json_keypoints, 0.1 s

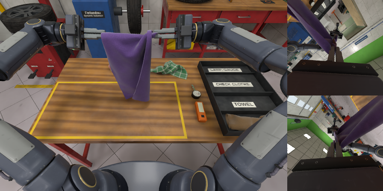R 528 -48 366, 0 100 -4, -61 -3 -79, 4. L 527 153 366, 0 -100 -3, 71 -2 71, 4. Base. Head 0 52. Camera 48 1 616, 61 0 -79, 0 -100 0
{"right": {"points": [528.8, -167.8, 370.4, 535.9, -47.5, 375.4, 520.9, -48.3, 356.1]}, "left": {"points": [526.3, 272.6, 369.9, 535.2, 152.4, 374.3, 518.1, 152.9, 357.1]}, "base": [0.0, 0.0, 0.000], "head": [0.001, 0.909]}

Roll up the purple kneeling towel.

{"right": {"points": [528.6, -168.2, 370.2, 534.3, -48.0, 373.5, 522.0, -48.6, 357.8]}, "left": {"points": [526.1, 272.8, 369.6, 533.5, 152.7, 372.5, 519.3, 153.1, 358.4]}, "base": [0.0, 0.0, -0.001]}
